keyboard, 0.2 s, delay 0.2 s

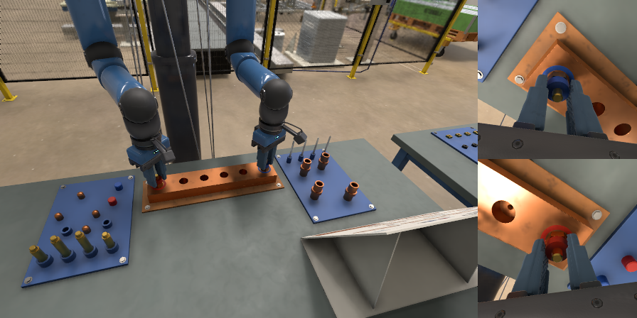R -202 481 464, 0 100 0, -55 0 -84, 25. L 106 480 548, 0 100 0, -71 0 -70, 25. Base. Camera 539, 3 65 76, 100 -5 0

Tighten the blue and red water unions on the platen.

R> x15 L> x15
